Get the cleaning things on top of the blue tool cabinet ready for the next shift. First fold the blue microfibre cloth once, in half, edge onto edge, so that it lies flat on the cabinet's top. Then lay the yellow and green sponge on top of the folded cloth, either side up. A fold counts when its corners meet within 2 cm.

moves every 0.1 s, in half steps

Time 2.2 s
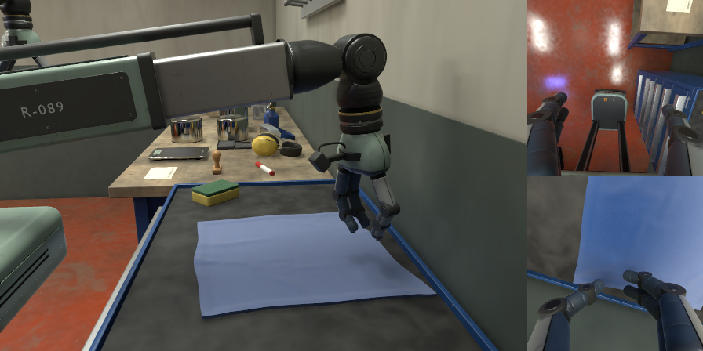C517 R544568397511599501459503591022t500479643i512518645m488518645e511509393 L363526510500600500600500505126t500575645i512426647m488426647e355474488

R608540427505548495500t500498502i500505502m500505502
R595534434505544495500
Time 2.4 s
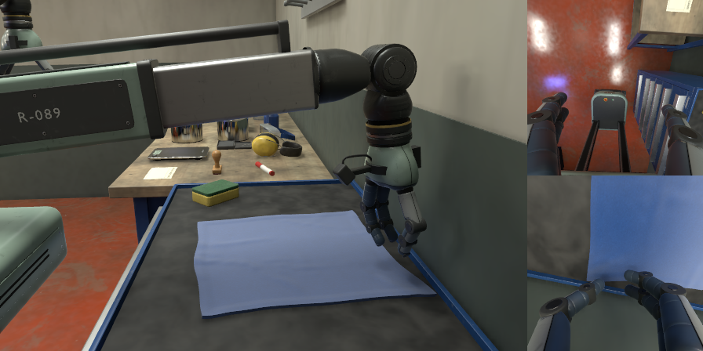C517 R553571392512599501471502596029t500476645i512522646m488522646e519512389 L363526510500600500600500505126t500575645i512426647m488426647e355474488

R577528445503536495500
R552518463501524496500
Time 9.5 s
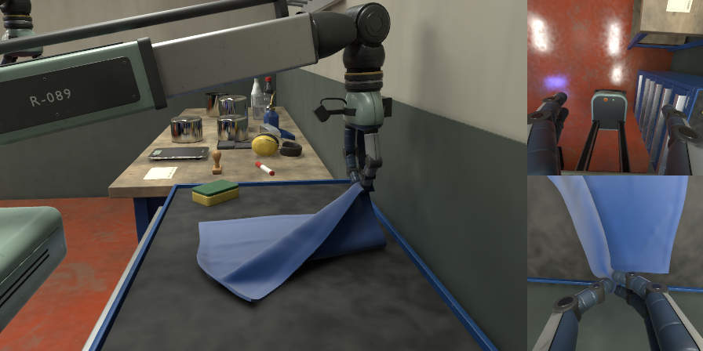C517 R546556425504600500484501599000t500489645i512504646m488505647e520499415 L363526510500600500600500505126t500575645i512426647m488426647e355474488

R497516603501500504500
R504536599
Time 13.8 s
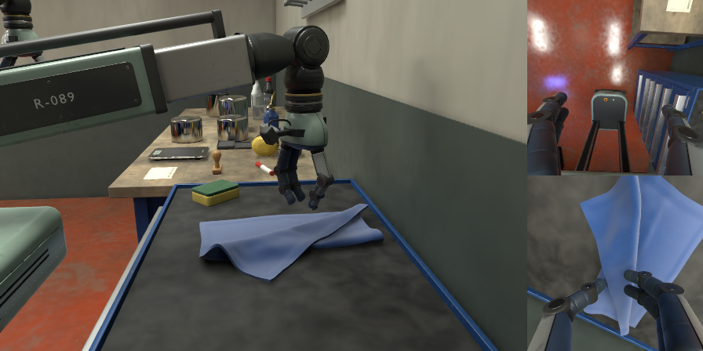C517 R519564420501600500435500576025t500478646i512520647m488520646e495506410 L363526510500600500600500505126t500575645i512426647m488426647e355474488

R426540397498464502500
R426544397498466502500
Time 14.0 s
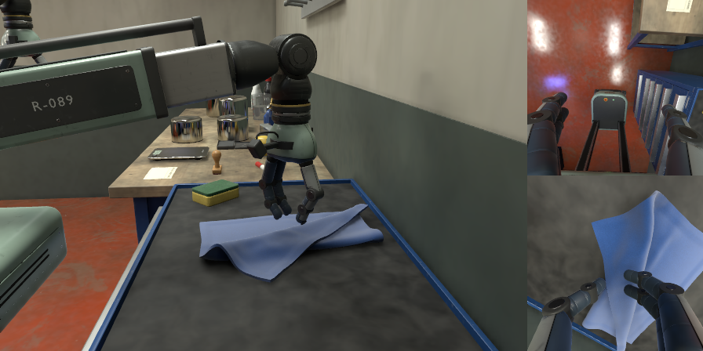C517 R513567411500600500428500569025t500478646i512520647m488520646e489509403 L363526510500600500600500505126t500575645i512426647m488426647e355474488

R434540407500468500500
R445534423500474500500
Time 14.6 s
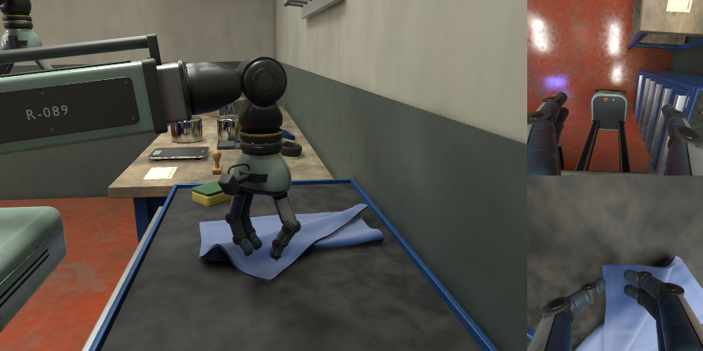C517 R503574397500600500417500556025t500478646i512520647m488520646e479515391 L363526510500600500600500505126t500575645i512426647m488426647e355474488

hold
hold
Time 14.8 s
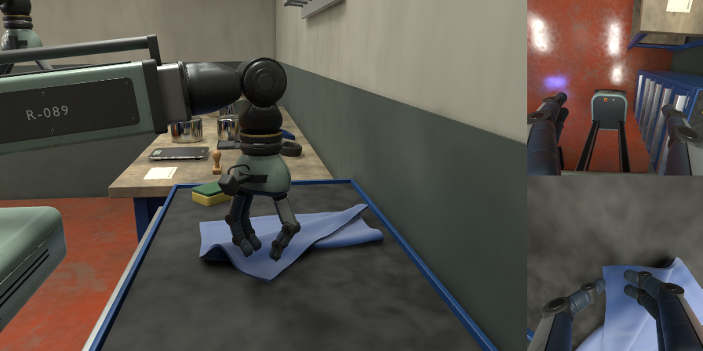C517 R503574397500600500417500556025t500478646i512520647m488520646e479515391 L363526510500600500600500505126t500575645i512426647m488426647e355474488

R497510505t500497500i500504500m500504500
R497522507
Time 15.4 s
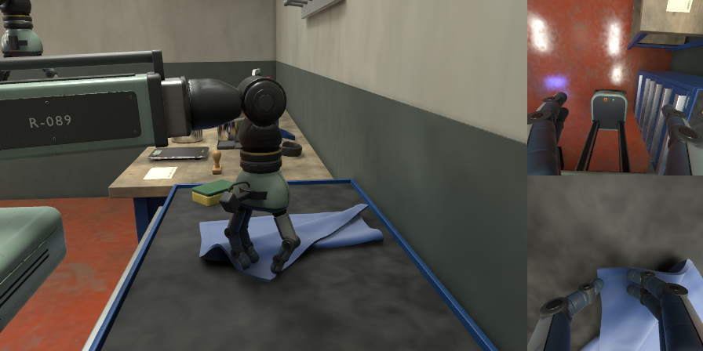C517 R503581398500600500417500555031t500476646i512524647m488523646e478520392 L363526510500600500600500505126t500575645i512426647m488426647e355474488

R498514502500500500500
hold
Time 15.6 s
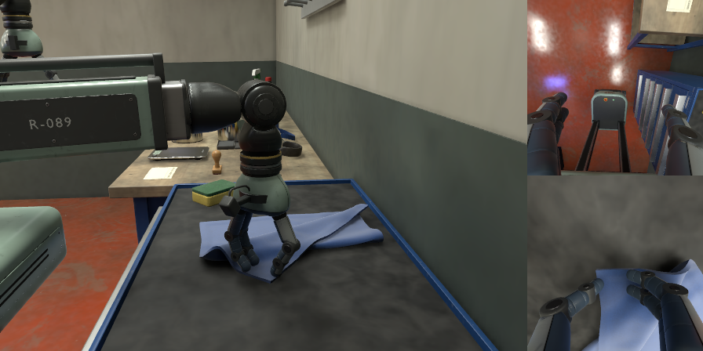C517 R503582398500600500417500555031t500476646i512524647m488523646e478521392 L363526510500600500600500505126t500575645i512426647m488426647e355474488

hold
hold
R498502500t500505500i500495500m500496500
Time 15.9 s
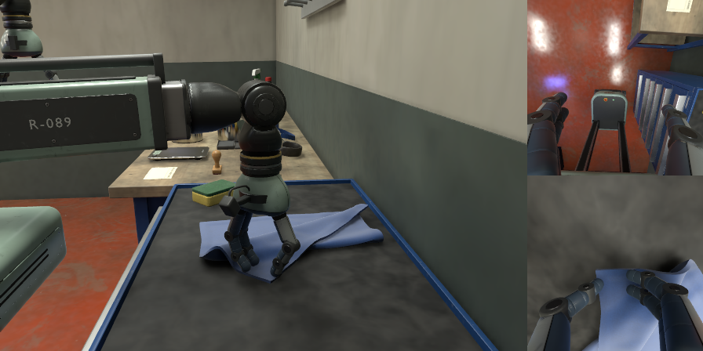C517 R503582398500600500417500555031t500476646i512523647m488523646e479521392 L363526510500600500600500505126t500575645i512426647m488426647e355474488

R496502503
R495502503500500498500t500505500
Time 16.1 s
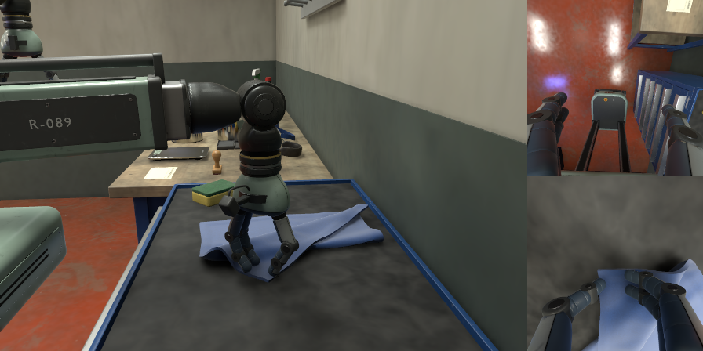C517 R503582398500600500417500555026t500478646i512521646m488521646e478521392 L363526510500600500600500505126t500575645i512426647m488426647e355474488

R493502504t500505500i500495500m500496500
R493502506t500505500i500496500m500496500
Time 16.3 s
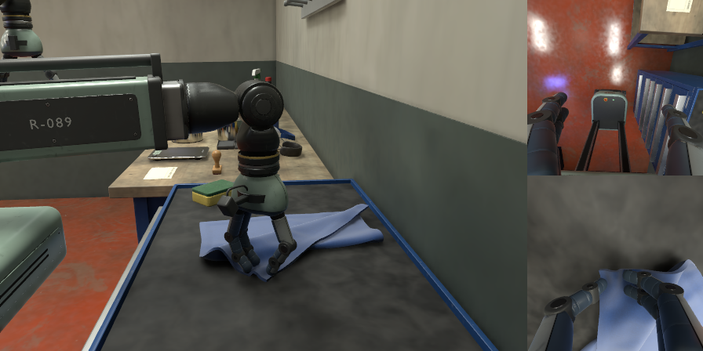C517 R502582399500600500417500555020t500481646i512518646m488518646e478521392 L363526510500600500600500505126t500575645i512426647m488426647e355474488

R493502506t500505500i500496501
R493502506t500505500i500496501m500496501
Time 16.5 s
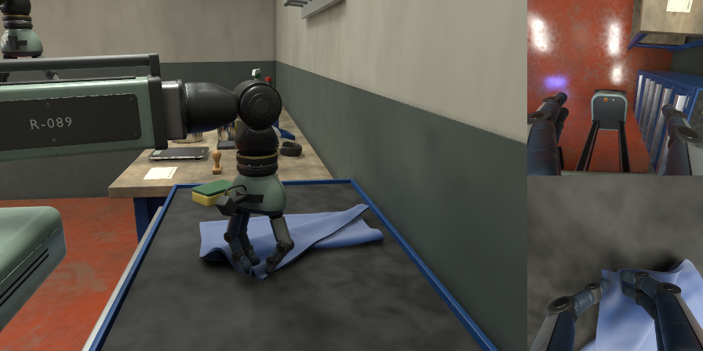C517 R502582399500600500417500555016t500484645i512516646m488517646e477521392 L363526510500600500600500505126t500575645i512426647m488426647e355474488

R493502506t500505500i500496501
R495502505t500505500i500495500m500496501
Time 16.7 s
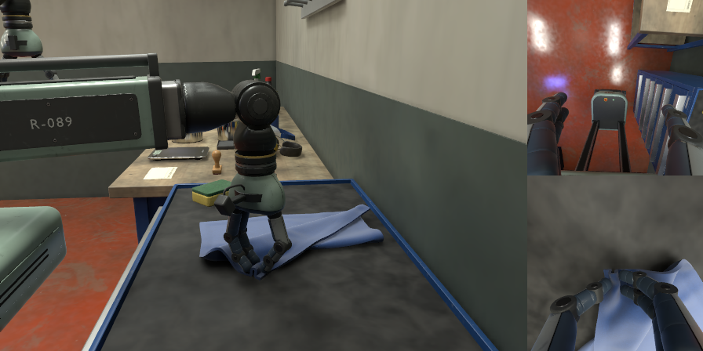C517 R501582399500600500417500555010t500487646i512513647m488514646e477521393 L363526510500600500600500505126t500575645i512426647m488426647e355474488

R497502505t500505500i500495500m500496500
Rt500505500i500495500m500495500
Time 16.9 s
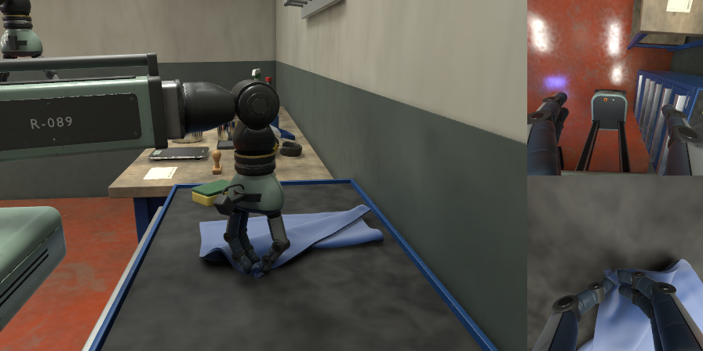C517 R501582400501600500417500555007t500488646i512511647m488511647e476521393 L363526510500600500600500505126t500575645i512426647m488426647e355474488

Rt500501500i500495500m500495500
Rt500501499i500499500m500495500
Rm500495500
Rm500494500
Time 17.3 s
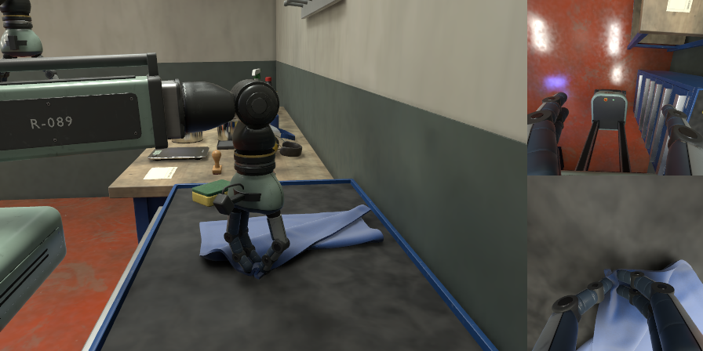C517 R501582400500600500417500555006t500487646i512511647m488509647e476521393 L363526510500600500600500505126t500575645i512426647m488426647e355474488

hold
Rm500494500
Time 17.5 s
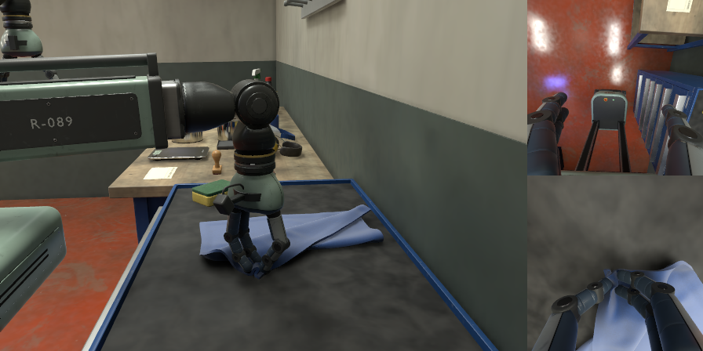C517 R501582400500600500417500555005t500487646i512511647m488506647e476521393 L363526510500600500600500505126t500575645i512426647m488426647e355474488

Ri500498499m500498499
R497492507498504502500t500510496i500493497m500493496
R493476516498512502500t500516493i500489495m500489494
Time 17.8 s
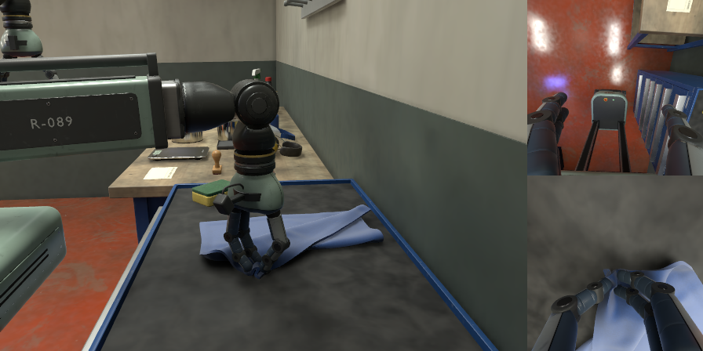C517 R501582400500600500417500555005t500486646i512510647m488505647e476521393 L363526510500600500600500505126t500575645i512426647m488426647e355474488

R488454529498520502500t500520491i500486494m500487493
R484432540498528500500
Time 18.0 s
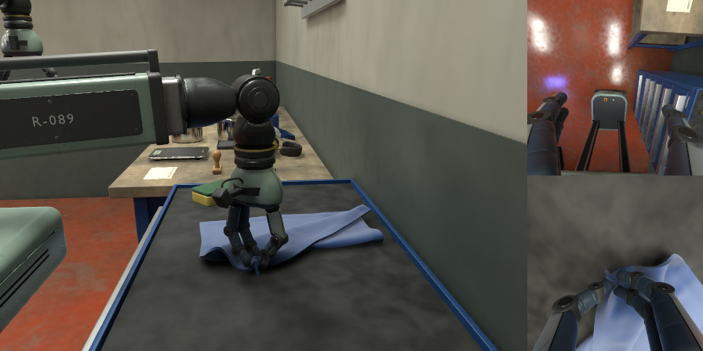C517 R500580401500600500419500558002t500488646i512510646m488504646e476519395 L363526510500600500600500505126t500575645i512426647m488426647e355474488

R483418548498532500500
R488412553496534503500
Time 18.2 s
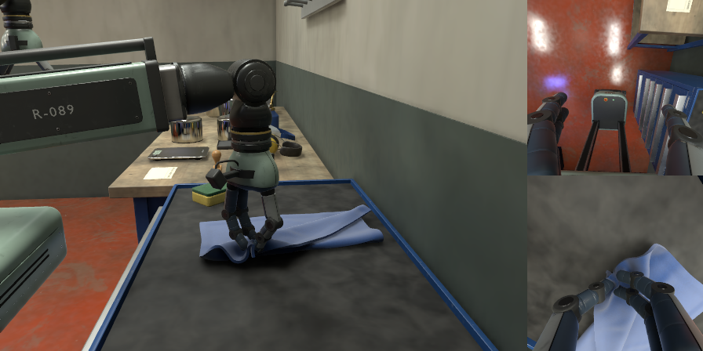C517 R499573405499600499425500566000t500490645i512508646m488504646e475514398 L363526510500600500600500505126t500575645i512426647m488426647e355474488

R484418560496536503500t500516492
R475432568496538503500
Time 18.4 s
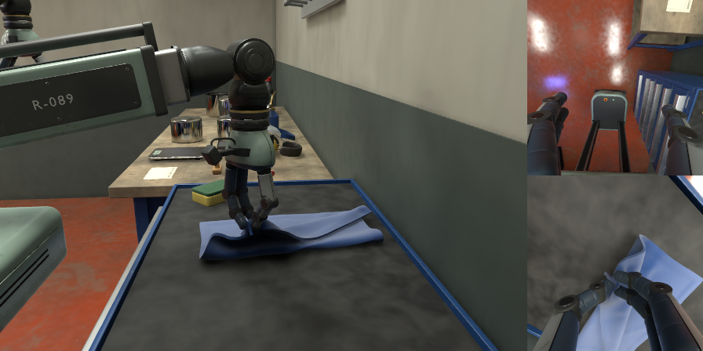C517 R498566410499600498432501573000t500490645i512506645m488505646e476509402 L363526510500600500600500505126t500575645i512426647m488426647e355474488

R460456576496540503500
R449478580496538503500
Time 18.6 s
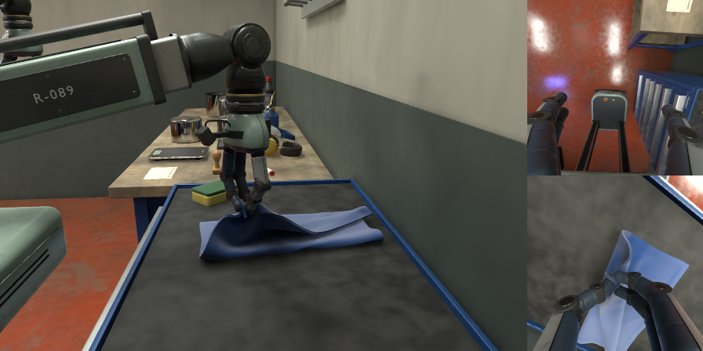C517 R496562415498600497440501580000t500490645i512506645m488505646e474506407 L363526510500600500600500505126t500575645i512426647m488426647e355474488

R441502580496538503500t500516492
R436520578496538503500m500486494
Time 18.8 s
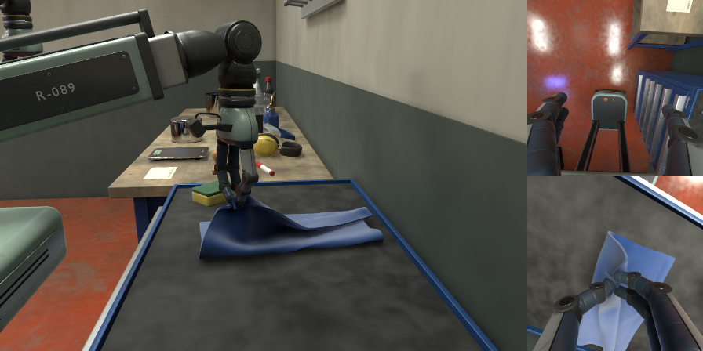C517 R491561422497600496449502586000t500490645i512506645m488505646e472505412 L363526510500600500600500505126t500575645i512426647m488426647e355474488

R438536574496538503500
R438548568496536503500
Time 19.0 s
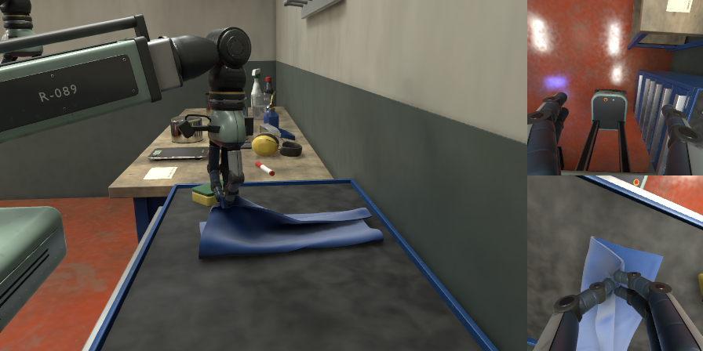C517 R487563427496600496455502590000t500490645i512506645m488505646e468507417 L363526510500600500600500505126t500575645i512426647m488426647e355474488

R445560560496536503500
R452572553498536500500
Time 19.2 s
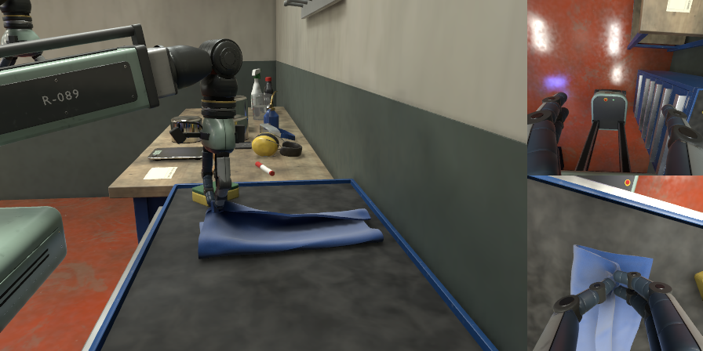C517 R483567432495600495465503593000t500490645i512506645m488505647e465511421 L363526510500600500600500505126t500575645i512426647m488426647e355474488

R461570541498532500500
R471558528498524500500
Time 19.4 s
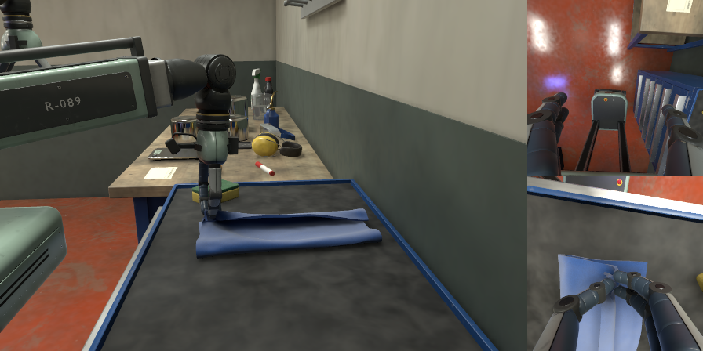C517 R478575437494600494476504597000t500490645i512506645m488505647e463516424 L363526510500600500600500505126t500575645i512426647m488426647e355474488

R481536516498516500500
R489518508
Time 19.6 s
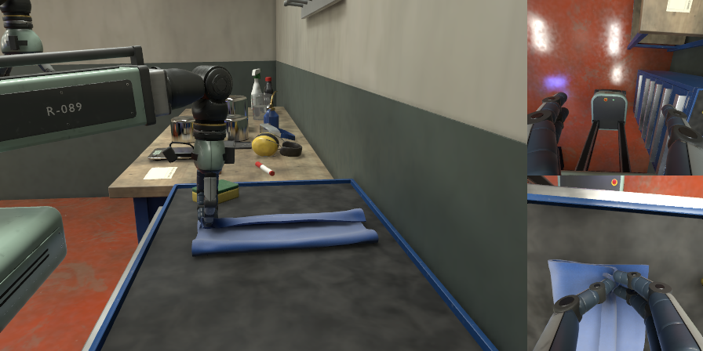C517 R477578438494600494481505598000t500490645i512505645m488505647e461519426 L363526510500600500600500505126t500575645i512426647m488426647e355474488

hold
hold
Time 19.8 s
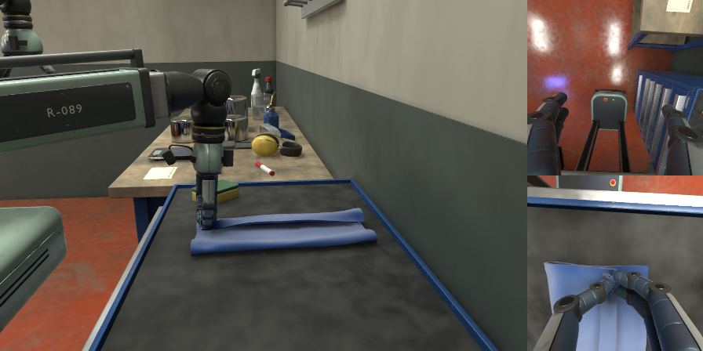C517 R476579439494600494483505598000t500490645i512505645m488505647e461519426 L363526510500600500600500505126t500575645i512426647m488426647e355474488

hold
Ri500491496m500487494
Rt500509495i500497498m500494496
Rt500497499i500508501m500507499
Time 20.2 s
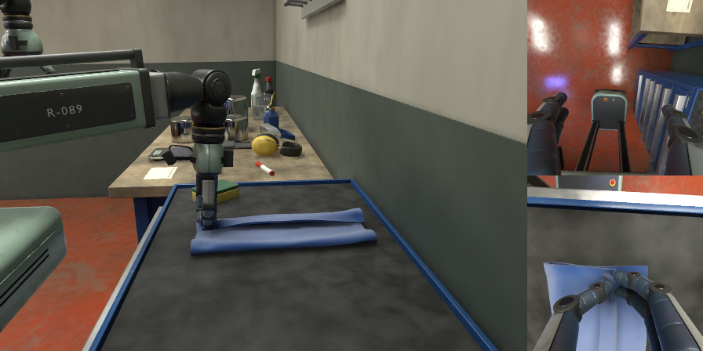C517 R476579439494600494483505598000t500490645i512506645m488505647e461519426 L363526510500600500600500505126t500575645i512426647m488426647e355474488

Rt500489500i500514501m500514500
Rt500488501i500514502m500515501
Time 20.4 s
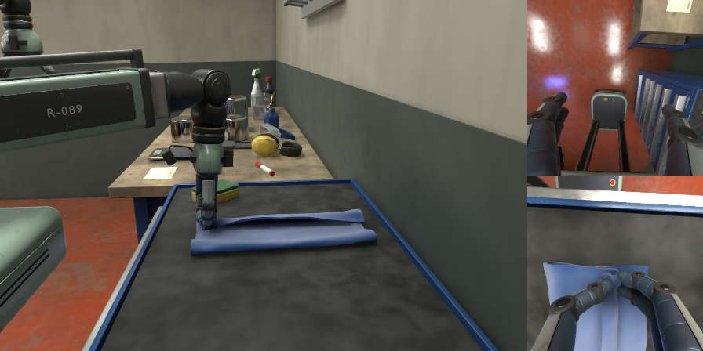C517 R476579439493600494483505598011t500485645i512514646m488513646e461519426 L363526510500600500600500505126t500575645i512426647m488426647e355474488

Rt500489501i500510501m500513501
Rt500496500i500504500m500505500
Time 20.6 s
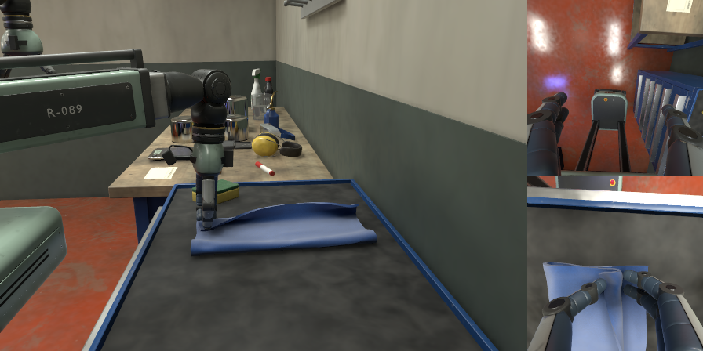C517 R476579439493600494483505598025t500479645i512520647m488520647e461519426 L363526510500600500600500505126t500575645i512426647m488426647e355474488

Rt500499500i500501500
R499498504
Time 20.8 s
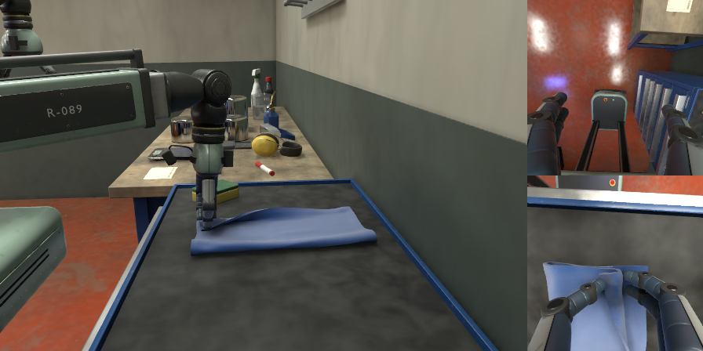C517 R476579439493600494483505598025t500478645i512520646m488521647e461519426 L363526510500600500600500505126t500575645i512426647m488426647e355474488

R497498517
R494490532502500500500
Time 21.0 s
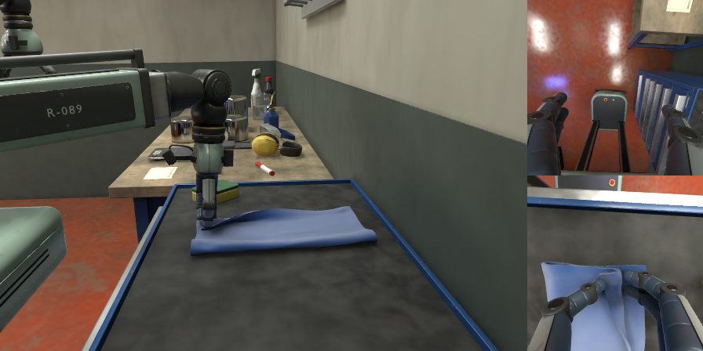C517 R476579440493600494483505598025t500478645i512520646m488521646e461519427 L363526510500600500600500505126t500575645i512426647m488426647e355474488

R491468545504500497500
R490442551505500495500
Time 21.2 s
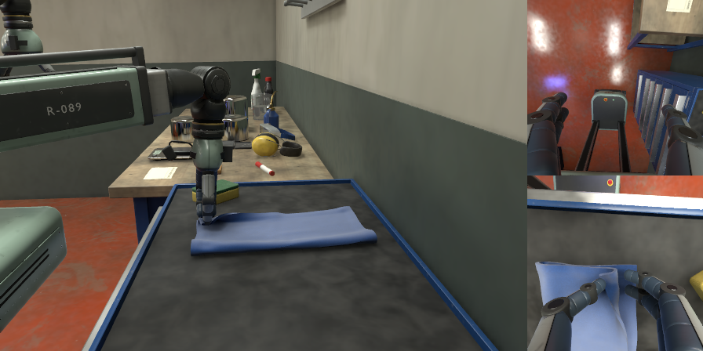C517 R475577444494600495483504598025t500478645i512520646m488521646e461518429 L363526510500600500600500505126t500575645i512426647m488426647e355474488

R492416549507500493500
R492404542509500492500
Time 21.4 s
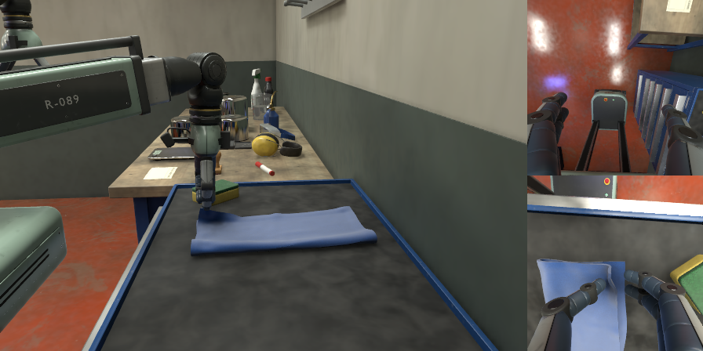C517 R475570448496600496483503599025t500479645i512520646m488521646e460514432 L363526510500600500600500505126t500575645i512426647m488426647e355474488

R495412534509500492500
R495432527507500494500
